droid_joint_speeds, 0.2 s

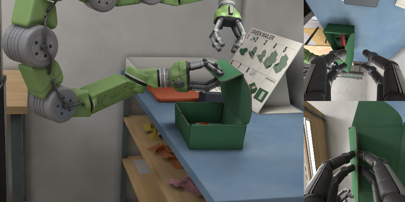R joints -40 -16 28 88 -76 -56 -80, 582 -24 209, 98 -15 13, 13 1 -99, 0, tips 18 -4 145, 18 8 147, -18 8 146, -18 -5 145. L joints 14 65 21 16 157 147 -62, 672 208 255, -7 -59 -80, 100 -1 -8, 34, tips 19 26 147, 18 -25 146, -18 -25 146, -18 25 147. Torso joints 744. Base. Camera 162 -1470 531, 15 95 -27, 99 -14 5

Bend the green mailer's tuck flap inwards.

[0.00, -0.25, 0.61, 0.20, 1.38, -0.34, -1.25, 1.00, 0.000, 0.000, 0.000, 0.000, 0.000, 0.000, 0.000, 0.000, 0.000, 0.000, 0.000, 0.000, 0.00, -0.01, 0.02, 0.00, -0.01, 0.01, 0.00, 0.73, 0.000, 0.000, 0.000, 0.000, 0.000, 0.000, 0.000, 0.000, 0.000, 0.000, 0.000, 0.000, 0.000, 0.000, 0.000, 0.00]
